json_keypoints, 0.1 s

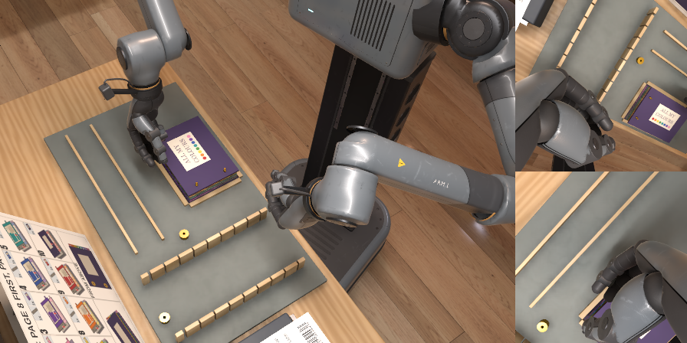R 461 -183 113, 23 76 -60, -5 -61 -79, 31, tips 17 23 124, 26 71 125, 6 71 125, -13 40 66. L 431 83 257, -50 -79 -36, -34 -20 92, 5, tips 17 -36 124, 24 -58 124, 6 -58 124, -14 -58 121. Camera 903 357 1091, -47 -31 -83, -63 77 6
{"right": {"points": [433.2, -274.7, 185.3, 462.4, -167.7, 132.8, 460.0, -199.0, 92.6], "thumb": [16.8, 23.1, 123.9], "index": [25.7, 70.6, 125.0], "middle": [5.6, 70.6, 124.7], "ring": [-13.1, 40.0, 66.4]}, "left": {"points": [490.4, 178.2, 299.9, 426.7, 80.7, 268.5, 435.3, 85.9, 245.2], "thumb": [16.7, -35.8, 123.6], "index": [24.5, -57.6, 124.3], "middle": [5.6, -57.9, 124.5], "ring": [-13.5, -57.9, 121.3]}}

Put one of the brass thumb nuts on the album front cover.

{"right": {"points": [434.1, -271.3, 185.9, 460.2, -163.6, 133.3, 463.9, -196.0, 93.8], "thumb": [16.9, 22.9, 123.9], "index": [25.9, 70.6, 125.0], "middle": [5.6, 70.2, 124.7], "ring": [-13.3, 40.0, 65.9]}, "left": {"points": [491.4, 179.9, 300.2, 427.6, 82.3, 269.0, 436.2, 87.5, 245.6], "thumb": [17.3, -36.4, 123.2], "index": [24.3, -57.0, 124.5], "middle": [5.6, -58.0, 124.5], "ring": [-13.9, -57.8, 121.3]}}
